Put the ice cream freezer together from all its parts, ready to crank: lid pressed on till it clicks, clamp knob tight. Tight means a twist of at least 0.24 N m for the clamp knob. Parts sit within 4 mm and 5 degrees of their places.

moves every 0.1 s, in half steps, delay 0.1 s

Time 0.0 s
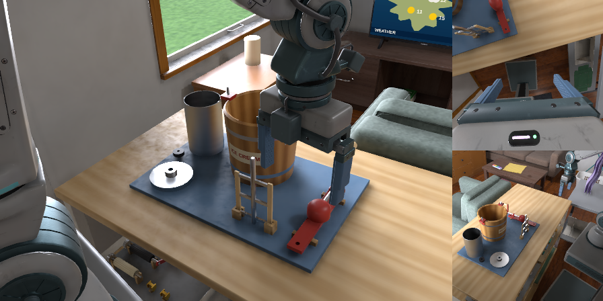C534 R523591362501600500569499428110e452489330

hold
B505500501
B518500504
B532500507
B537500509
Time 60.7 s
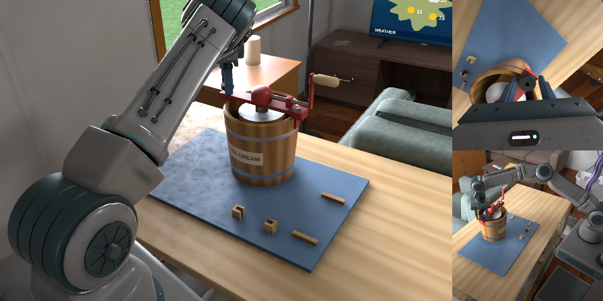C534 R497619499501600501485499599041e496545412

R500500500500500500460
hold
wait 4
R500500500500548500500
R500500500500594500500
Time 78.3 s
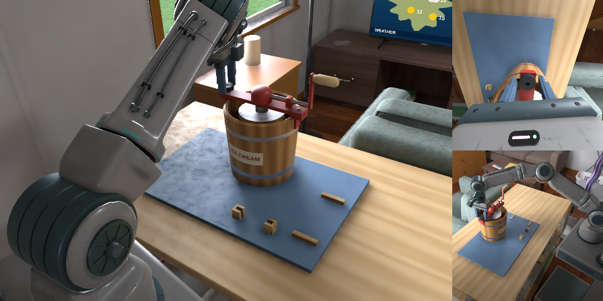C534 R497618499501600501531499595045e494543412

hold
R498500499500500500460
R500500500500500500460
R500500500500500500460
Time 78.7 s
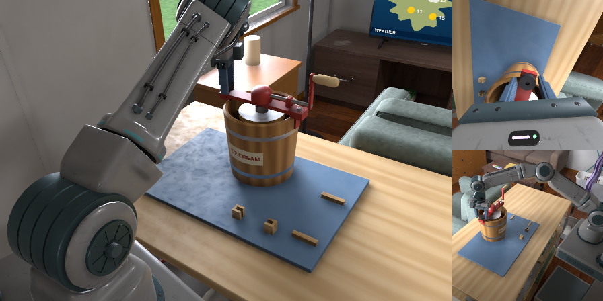C534 R497618499501600501527499596033e494543412

R500500500500500500490
R500500500500500500490
R500500500500500500490
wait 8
R500502500500548500500
R500502500500594500500
R500502500500610500500e487494502
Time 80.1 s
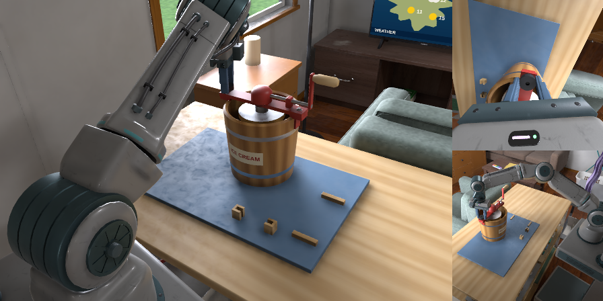C534 R497618499501600501549499587033e492542413

R500502500500610500500
R500502500500612500500
R500502500500612500500
R500502500500612500500
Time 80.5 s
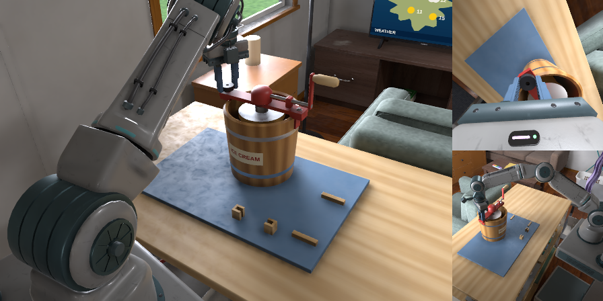C534 R497618499501600501597499523033e488541413

R498502499502608501500
R498502499502590501500
R498502499499570502500
R498502499499560502500
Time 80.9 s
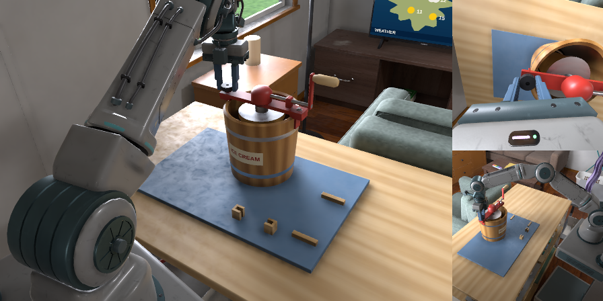C534 R497618499501600501588499452033e485539414

R498502499500558500500
R498502499500558500500e496498501
R498502499500558500500
R498502499501558502500
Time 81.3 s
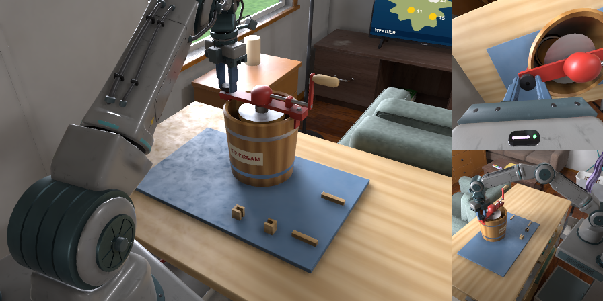C534 R497618499501600501559500419033e483538414

R498502499501558502500
R498502499500558500500
R498502499500558500500
R498502499500558500500
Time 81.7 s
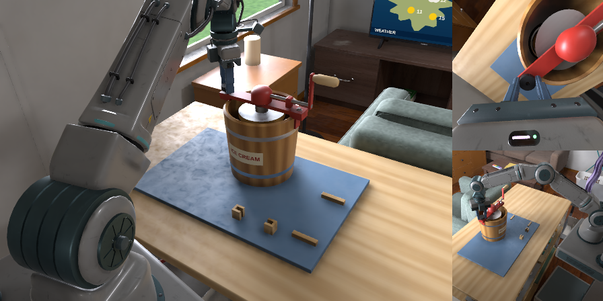C534 R497618499501600501519500402033e480538415

R498502499502558501500
R498502499502558501500
R498502501499560502500
R498502499499560502500
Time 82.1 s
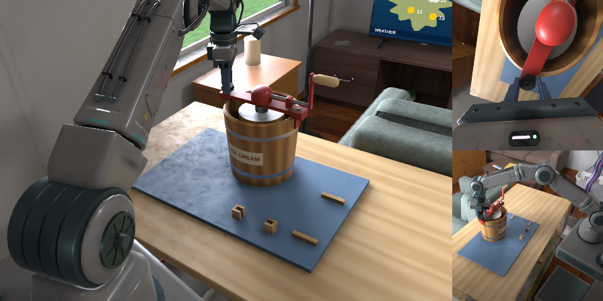C534 R497618499501600501476501403033e478537416

R500502500500556500500
R500500500500488500500
hold
hold
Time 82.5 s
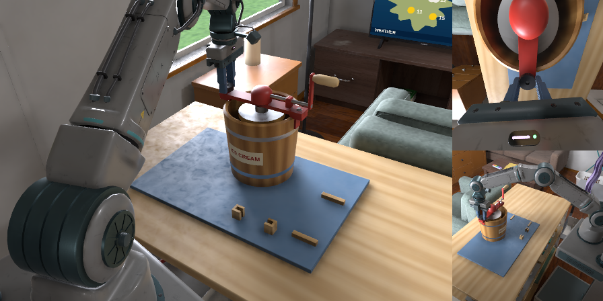C534 R497618499501600501463501407032e477537416

hold
hold
R500500500500508500500
R500500500500516500500
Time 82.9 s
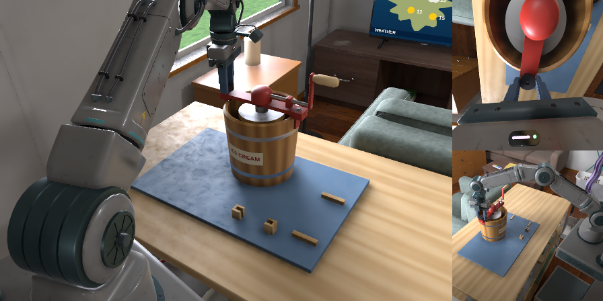C534 R497618499501600501463501407032e477537416

R500500500500522500500
R500500500500522500500
R500500500500514500500
hold
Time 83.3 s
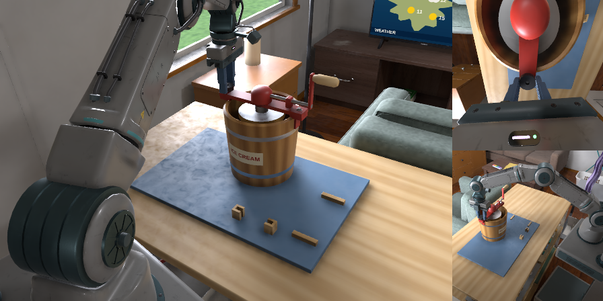C534 R497618499501600501452501412032e477537416

hold
R500500500500504500528
hold
hold
hold
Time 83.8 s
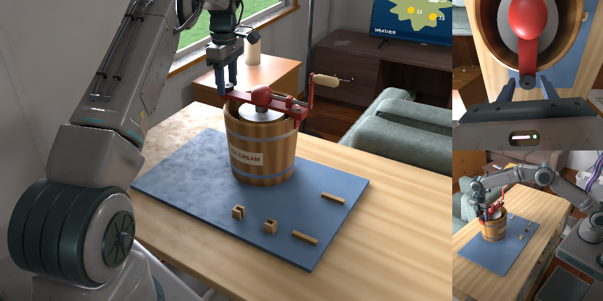C534 R497619499501600501451501413060e476537416

R501484498500500500507
R500454500
R500424494500500500512
R495408482
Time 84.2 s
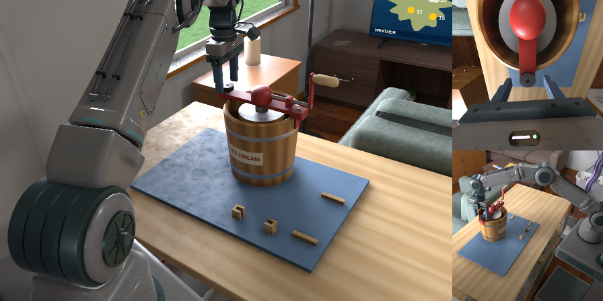C534 R497614499501600501451501413067e476536415

R489410459500500500516
R482426432
R480448419500500500511
R480468419
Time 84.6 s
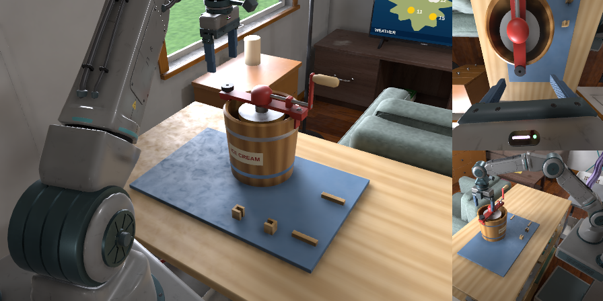C534 R494595489501600501451501413106e473517402

R482482432498500501504
R487490452
R491494473
hold
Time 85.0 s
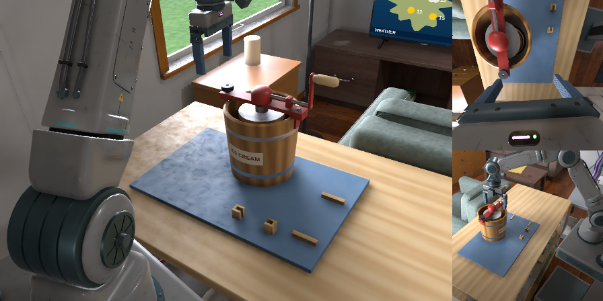C534 R490591476501600501451501413110e470509392

hold
hold
hold
hold
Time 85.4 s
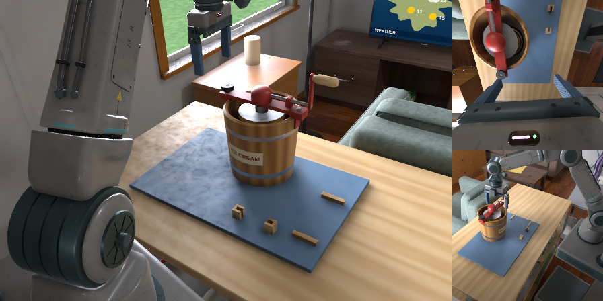C534 R490591475500600500451500413110e470509392

hold
hold
hold
hold
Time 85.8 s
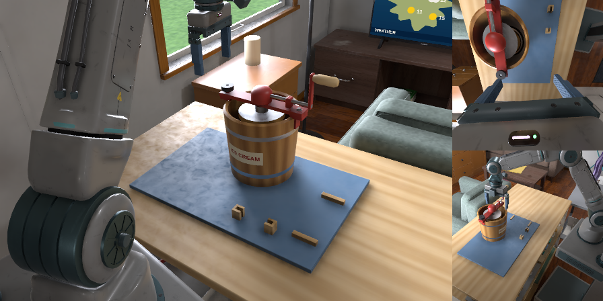C534 R490591475500600500451500413110e470509392

hold
hold
hold
hold
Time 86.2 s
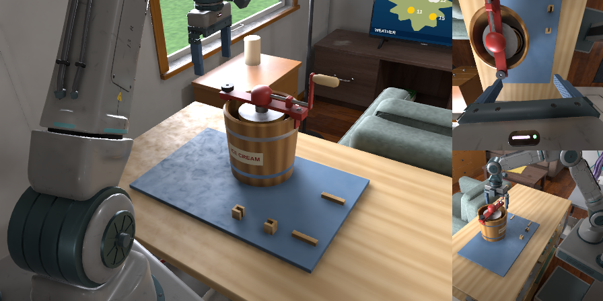C534 R490591475500600500451500413110e470509392

done
